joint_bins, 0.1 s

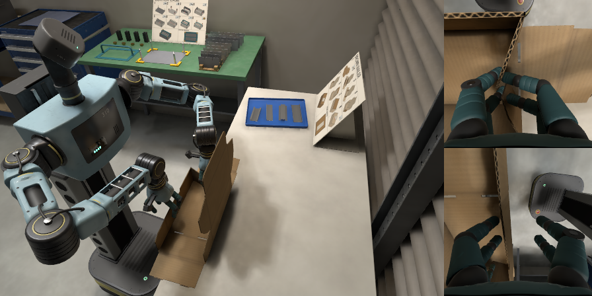R joints 91 34 -101 122 -95 78 81, 354 -59 863, 0 4 -100, -99 -11 -1, 57, tips 18 -37 131, 19 36 131, -19 37 131, -19 -37 131. L joints 58 42 -67 109 -112 97 157, 432 141 834, 0 -1 -100, -9 100 -1, 0, tips 18 -16 116, 19 -30 134, -19 -25 134, -19 -11 113. Torso joints 646. Base. Camera 817 -522 1687, -33 66 -67, 92 40 -6

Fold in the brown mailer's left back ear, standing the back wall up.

129 133 133 128 135 129 122 130 128 128 128 128 128 128 128 128 128 128 128 128 128 128 128 128 128 128 128 0 128 128 128 128 128 128 128 128 128 128 128 128 128 128 128 128
